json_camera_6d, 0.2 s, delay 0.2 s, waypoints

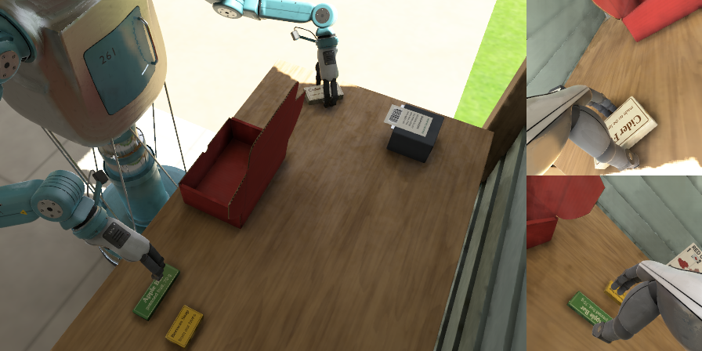R -248 175 850, 0 58 82, 89 37 -26, 66, tips 15 7 124, 21 87 125, 4 87 125. L 184 -254 1279, 1 58 81, -23 -79 57, 79, tips 15 0 125, 21 -94 126, 4 -94 125. Base. Camera 1689, 0 -58 -81
{"right": {"position": [-0.248, 0.175, 0.850], "rotation": [0.459, -0.725, 0.514, 0.889, 0.374, -0.265], "gripper": 0.066, "thumb": [0.015, 0.007, 0.124], "index": [0.021, 0.087, 0.125], "middle": [0.004, 0.087, 0.125]}, "left": {"position": [0.184, -0.254, 1.279], "rotation": [-0.974, 0.190, -0.127, -0.228, -0.790, 0.569], "gripper": 0.079, "thumb": [0.015, 0.000, 0.125], "index": [0.021, -0.094, 0.126], "middle": [0.004, -0.094, 0.125]}, "base": [0.000, 0.000, 0.000]}

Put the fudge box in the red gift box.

{"right": {"position": [-0.248, 0.175, 0.849], "rotation": [0.459, -0.725, 0.514, 0.889, 0.375, -0.265], "gripper": 0.065, "thumb": [0.015, 0.007, 0.124], "index": [0.021, 0.087, 0.125], "middle": [0.004, 0.087, 0.125]}, "left": {"position": [0.184, -0.254, 1.279], "rotation": [-0.973, 0.190, -0.127, -0.229, -0.790, 0.569], "gripper": 0.067, "thumb": [0.015, -0.006, 0.125], "index": [0.021, -0.087, 0.126], "middle": [0.004, -0.086, 0.125]}, "base": [0.000, 0.000, 0.000]}
